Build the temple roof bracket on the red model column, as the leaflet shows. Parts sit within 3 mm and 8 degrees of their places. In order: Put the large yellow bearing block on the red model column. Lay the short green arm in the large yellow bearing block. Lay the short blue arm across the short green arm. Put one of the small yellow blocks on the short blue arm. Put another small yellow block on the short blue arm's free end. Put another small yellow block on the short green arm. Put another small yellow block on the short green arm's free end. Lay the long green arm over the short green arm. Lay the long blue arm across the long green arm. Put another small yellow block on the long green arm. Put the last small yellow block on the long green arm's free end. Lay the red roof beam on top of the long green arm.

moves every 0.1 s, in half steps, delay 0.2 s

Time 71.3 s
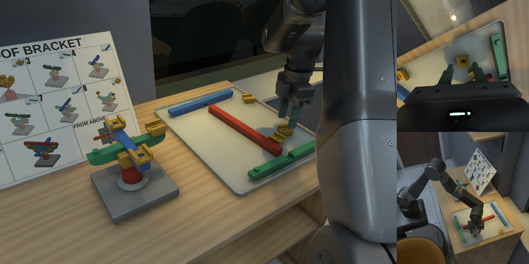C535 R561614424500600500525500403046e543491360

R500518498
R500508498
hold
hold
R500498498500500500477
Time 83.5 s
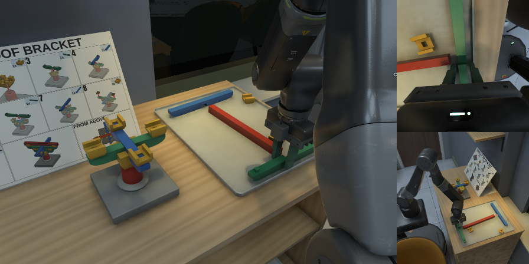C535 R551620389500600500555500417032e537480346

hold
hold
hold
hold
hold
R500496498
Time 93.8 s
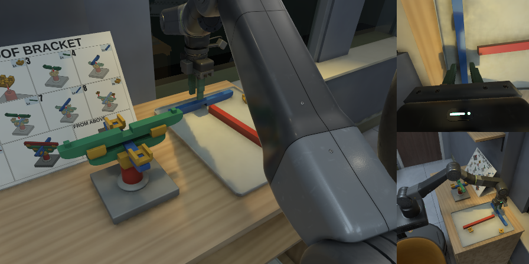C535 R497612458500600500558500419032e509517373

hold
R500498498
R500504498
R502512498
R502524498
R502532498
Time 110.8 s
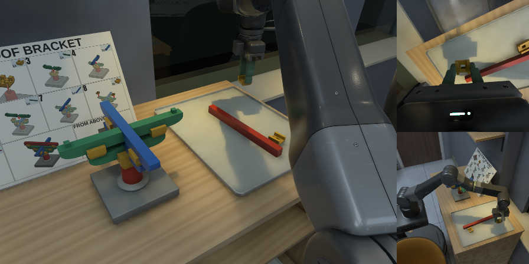C535 R533595457500600501530501404033e529504370

R453440419498490500500
R449440416500490500500
R446444412500490500500
R444448412498490500500
R444454412498490500500
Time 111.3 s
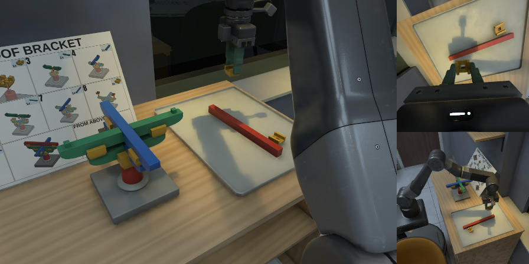C535 R519579436500600501539501408033e524484350

R442458411498490500500
R441468405498490500500
R443480403498490500500
R443490403500490500500
R441498405500490502500
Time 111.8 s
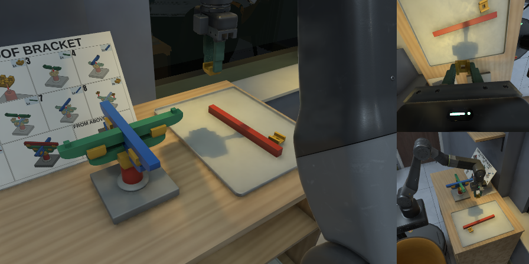C535 R504570411500600500547500412033e521471329

R442502407498490502500
R444502412498490500500
R455510429500492500500
R465520446
R480524470498498500500
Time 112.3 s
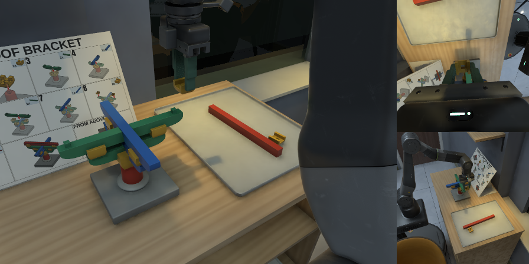C535 R489571388500600500555500417033e520466314

R492520487
R498512496
hold
hold
hold
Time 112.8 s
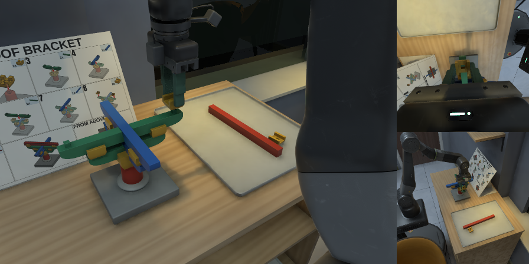C535 R486575384500600499556499417033e518466313

hold
R502500500
R504500499
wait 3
R500502500
R500506500
R502508500502500502500
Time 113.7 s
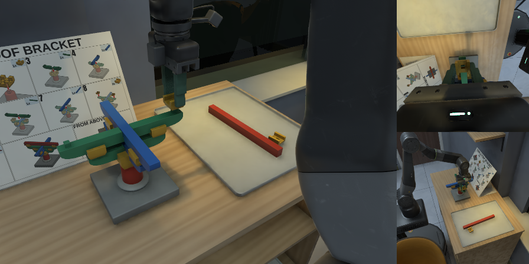C535 R486575384500600499556499417033e518466314

R502508498
R500508498
R500508498
R500508498
R499506496
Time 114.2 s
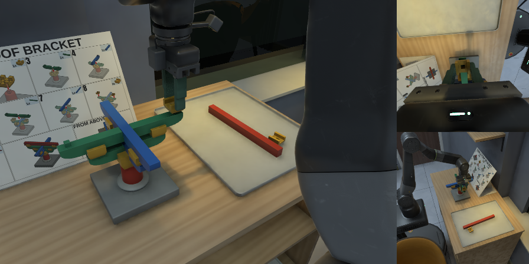C535 R486578384499600500556501417033e518466314

hold
hold
hold
R502498500500500500514
R502498500500500500510
hold
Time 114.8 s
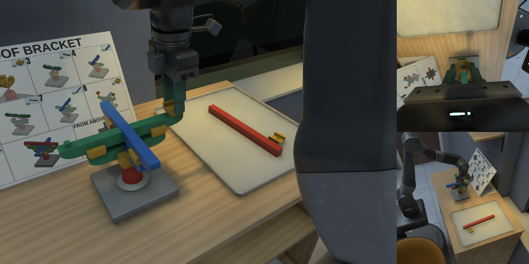C535 R486579384500600500556501417033e517467315

hold
R500494498
R500484498
R504474499
R510466503
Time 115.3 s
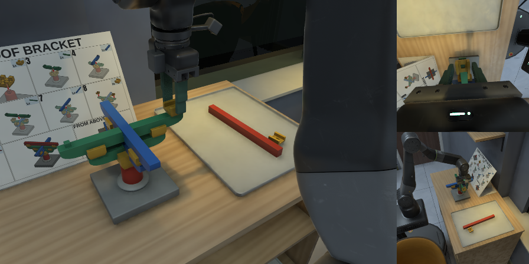C535 R486577384500600500556501417043e518466314

R523466507498494498500
R538474513496482497503
R548486516493472495500
R550496516491466493500
R550500516491464491500
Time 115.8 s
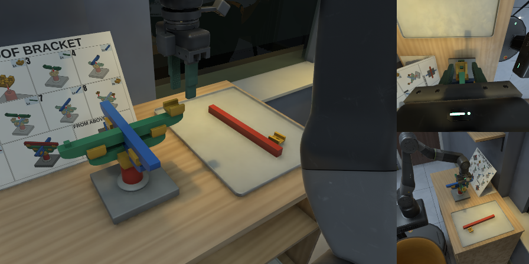C535 R493570387502600497565497424043e521465313

R552502515493464491503
R552504513495462491495
R552506515495462491500
R551508520494464489500
R551512520496464488505
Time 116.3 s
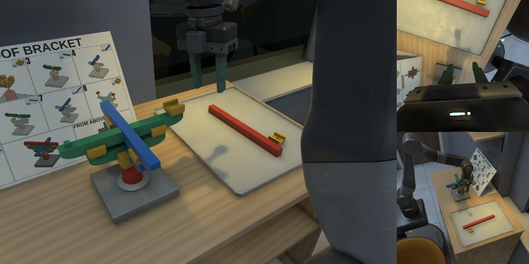C535 R507571391512599493587486452046e522467318

R553514517496464488500
R553516517498464488500
R549518520498464488500
R547520520498464488500
R547522518501464490500
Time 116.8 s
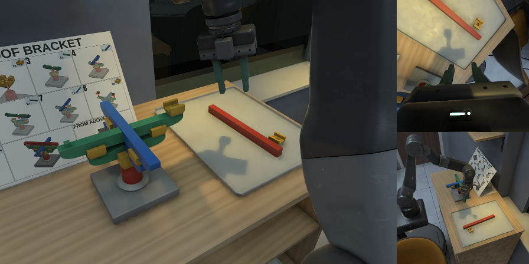C535 R521576397524597496596476484041e523469324

R546522516501464490500
R544524516502464488500
R541526517502464488500
R539528517503464490500
R541528517505464489500
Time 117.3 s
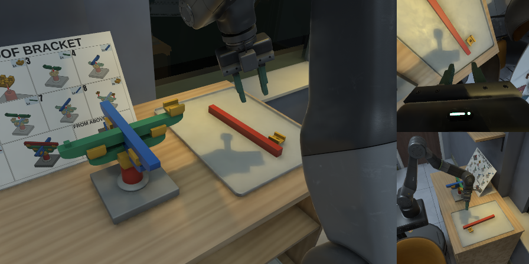C535 R533583402534594506592466517041e524470328

R539530517505462489500
R537530517505462489500
R535532520507464489500
R537534519509464491500
R537534517507466493500
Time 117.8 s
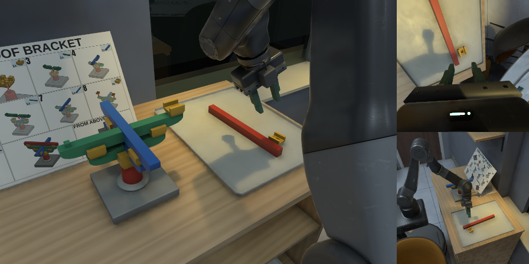C535 R543591408538590522577456545041e526472332

R534536516507472493500
R530542512505480495500
R525552509
R519548506
R510534503
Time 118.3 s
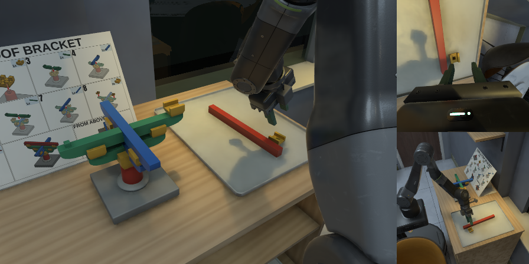C535 R552603412536587534563450559041e531477342

R502518500
hold
hold
hold
hold
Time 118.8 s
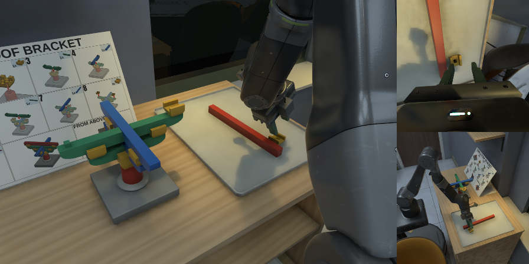C535 R553608413536587534564450559041e532480346

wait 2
R500496498
hold
R500498498
hold
R500500498
R500510498
R498520498
R500520498
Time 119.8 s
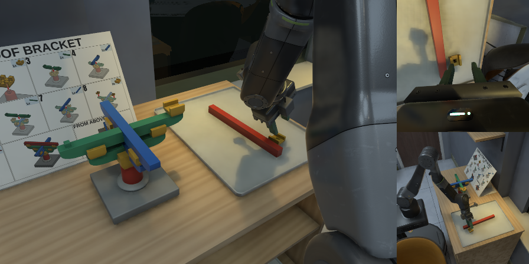C535 R553609413536587534564450559041e532480347

R499516496
R499510496
R500504498498500500500
R500506498491500507500
R500510498486500516500
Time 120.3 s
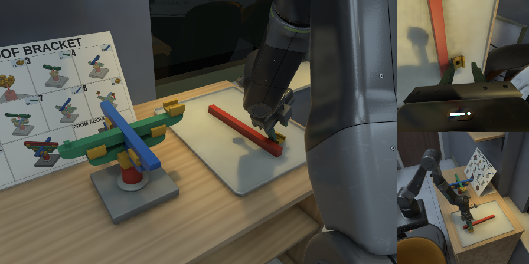C535 R553613412536587534564450559041e532483350

R502512498480500521500
R502512498479500523500
R498512498477500525500
R498512496473500528500
R498512498473500528500
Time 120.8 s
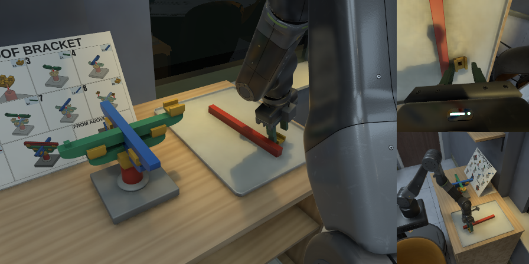C535 R553616413521596520570471565041e533484352

R500512498475500527500
R500508498482500518500
hold
hold
R499498496500500500482
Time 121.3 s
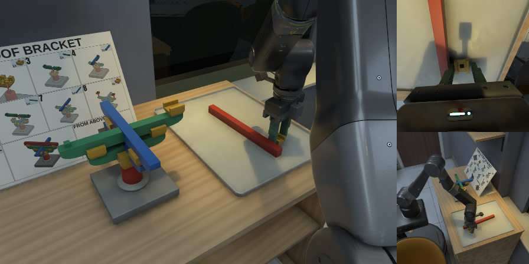C535 R553619413500600500573500568041e539488357

hold
R500498498
hold
hold
R500494498
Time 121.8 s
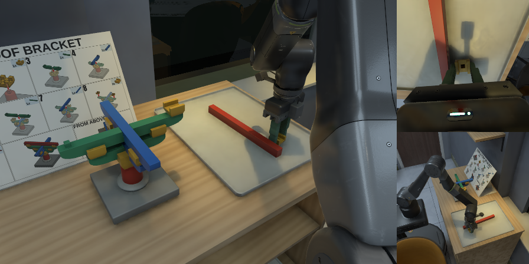C535 R553619413500600500573500568033e539488357

R500486498
R500474498
R499464496
R499458496
R499458496
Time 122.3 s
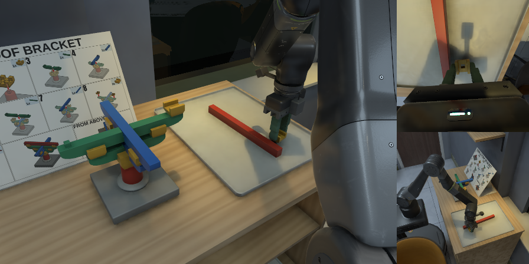C535 R553615413500600500573500568033e539486354

R500468498
R500478498
R500488498
hold
hold
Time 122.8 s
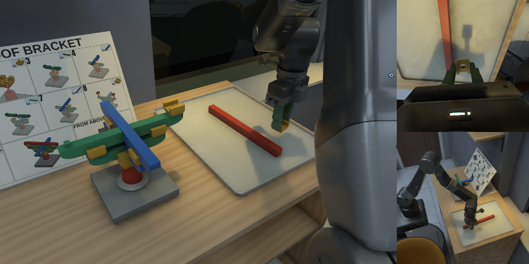C535 R553608412500600500573500568033e539482350

R493492495502496500500
R487482490502494500500
R474468483500488500500
R463456477500482500500
R450442470500476500500
R437432464500472500500
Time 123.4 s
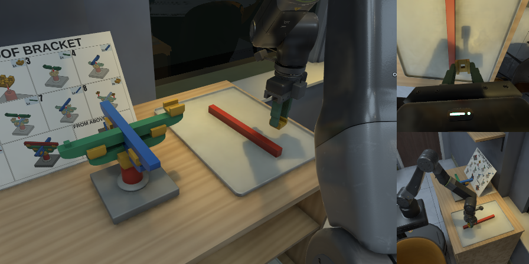C535 R549603410500600500568500573033e536478344

R428430461498470500500
R424430459498468500500
R420434458500468500500
R417440454500468502500
R417446452498468502500
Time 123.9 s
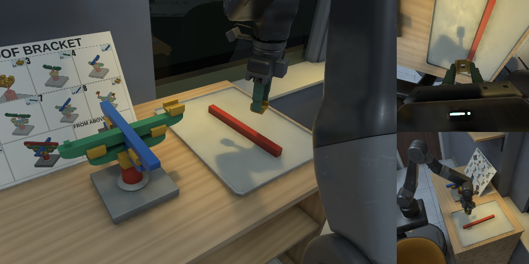C535 R531585401501600500546500589033e530469326

R417452454498468500500
R413460455500468500500
R411464453500468500500
R409470451498468500500
R407476450498468502500
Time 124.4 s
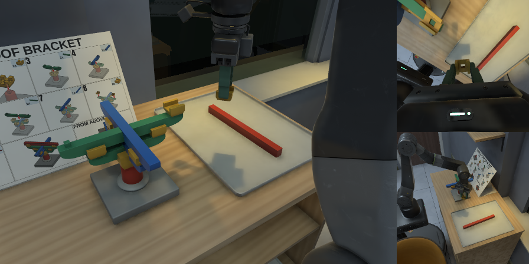C535 R508572389501600500517499599033e526464311

R405482450500468502500
R405486450500468502500
R405494450500468500500
R405500448500468500500
R405500450498468502500
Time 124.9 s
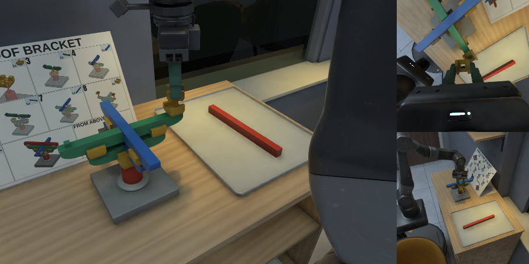C535 R482567375501600501487500599033e521463304

R407500452498468502500
R407500452500468502500
R407502450500468500500
R413506453500470500500
R426514457500474502500
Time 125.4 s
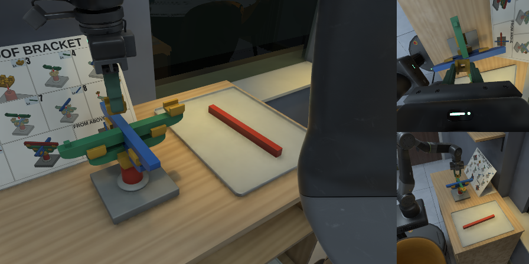C535 R456567362501600501458500591033e511465302

R448522468498484502500
R467528482
R485528494
R498522498
R504512499
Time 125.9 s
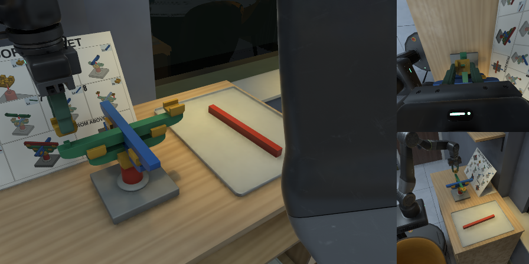C535 R441572353501600500444500583033e502468303

hold
hold
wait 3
R504498499
hold
hold
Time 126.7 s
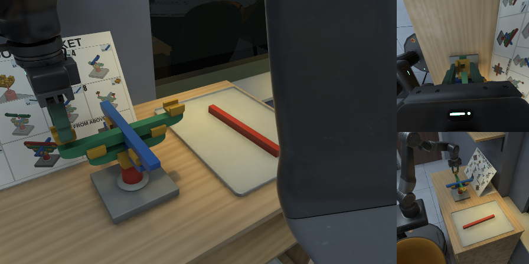C535 R441575353500600500444500583033e502468303

hold
R502502500
R502506500
R502508500
R502508500
R500508500
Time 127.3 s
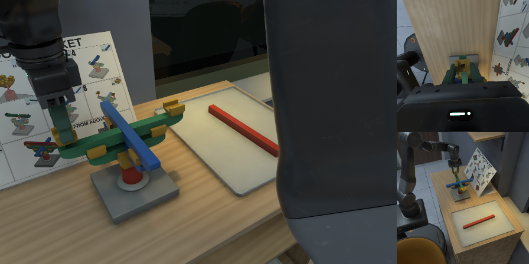C535 R441576353501600500444500583033e502469303

R500508500
R502508500
R502506500
R502504500
R502500500
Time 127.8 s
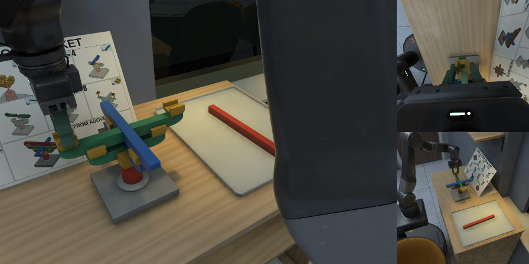C535 R441578353501600500444500583033e500469304

hold
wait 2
R502498500500500502514
R502498500500500502510
hold
hold
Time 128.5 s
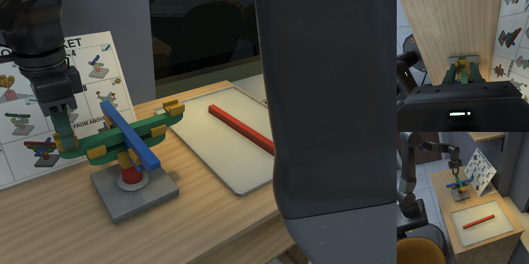C535 R441579353500600500444500583033e501469304

hold
hold
hold
hold
R502494500
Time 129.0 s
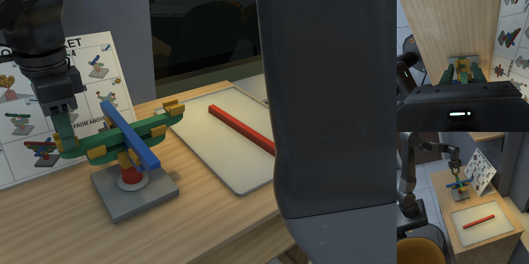C535 R441579353500600500444500583043e501469304

R502484500
R506468499
R512452500
R531450504500506500489
R556462509500516500500
R581478516500526500500
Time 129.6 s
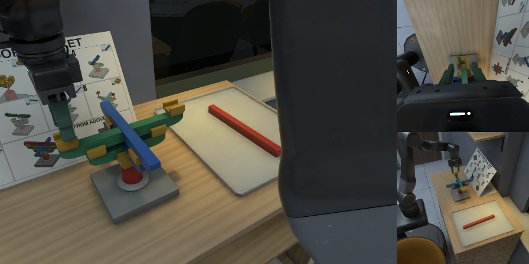C535 R442571354500600500444499583043e506467302

R598492522500534500500
R606502527500538498500
R605504529500538498500
R601506533500538500500
R600510538500540500500
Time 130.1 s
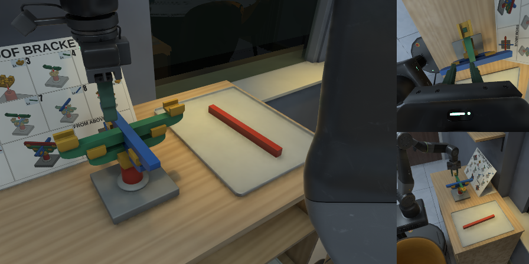C535 R466568359500600500470500595032e520462299

R598516544500540498500
R595520548502538498500
R592524555502538498500
R587526561500538500500
R577530569500538500500
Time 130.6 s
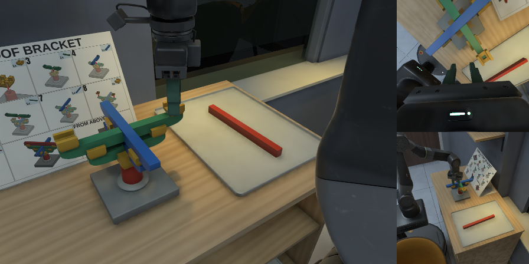C535 R492572371500600500506500600032e526462303

R570534574502538498500
R563536579502538498500
R555538582500538498500
R549542584500540500500
R546544587502540500500
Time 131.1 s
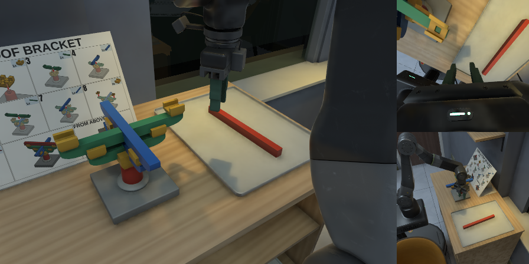C535 R512581390500600500541501591032e526467320

R544546587502538498500
R544548587502538498500
R543554581502536500500
R540560574502530500500
R532564556502520500500
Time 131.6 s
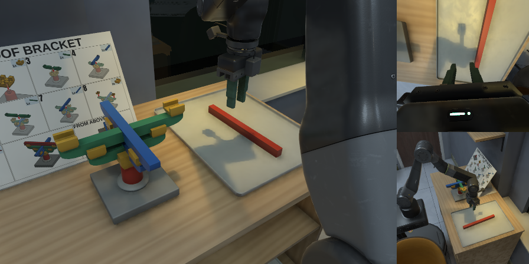C535 R524593414500600500571500570032e526479343

R519564536502510500500
R508554517
R503538506
R500520500
R500506498
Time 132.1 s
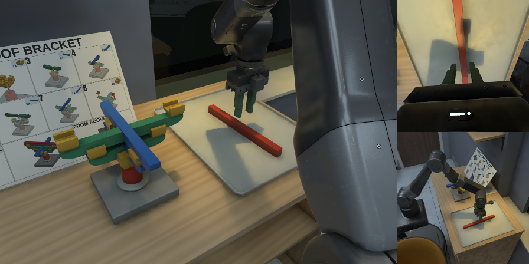C535 R530610425500600500580500560032e527490357

hold
hold
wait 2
R498498496
hold
R498498496
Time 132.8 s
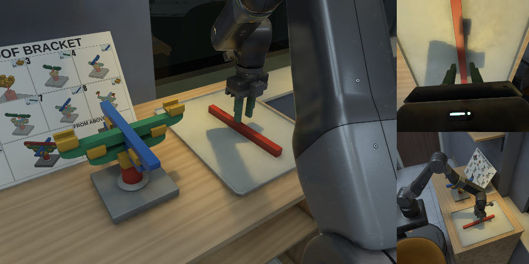C535 R530611425500600500580500560032e527490357

hold
hold
R500506498
R500514498
R500524498
R500530498
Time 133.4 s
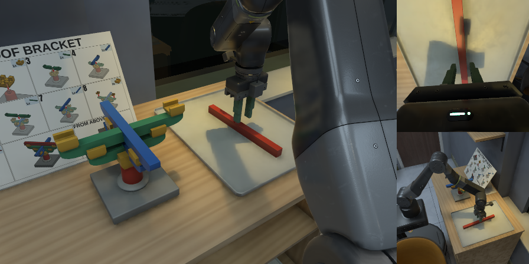C535 R530612425500600500580500560032e527491358

R500528498
R499520496
hold
R500500498
hold
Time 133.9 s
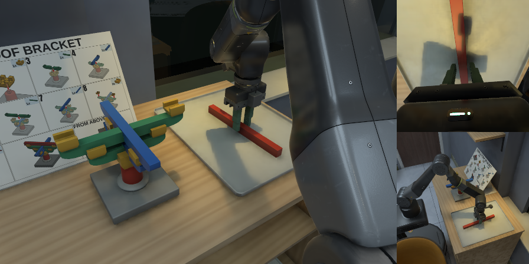C535 R530619425500600500580500560032e526494361

R500498498500500500477
hold
hold
hold
hold
hold
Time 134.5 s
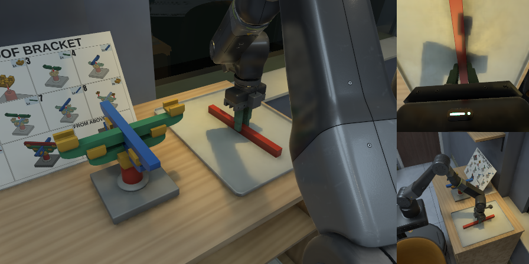C535 R530619425500600500580500560019e526494361

R500496498
R500490498
R500480498
R500468498
R499458496
R499454496
R500462498
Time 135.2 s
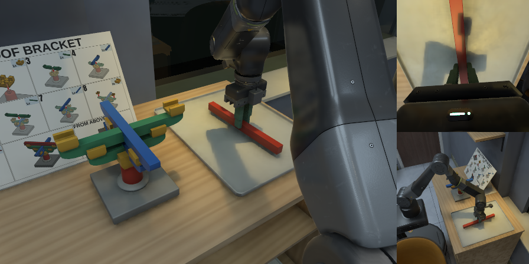C535 R530615425500600500580500560019e527491358

R500476498
R500486498
hold
hold
R500498498
